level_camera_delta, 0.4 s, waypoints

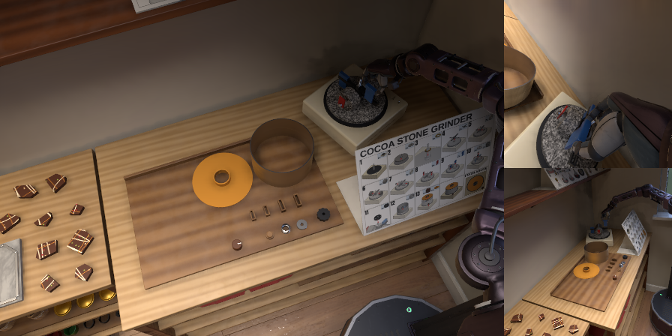R 283 925 748, -7 100 -4, -61 -1 80, 21, tips 13 16 104, 12 61 105, 6 37 53, -9 36 47, -18 35 43. Base. Camera 1156, -6 88 47, 100 7 0

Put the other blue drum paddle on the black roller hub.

R528502525500495500484t501520495i503482495m500500500r500500500l501499501 B500500500
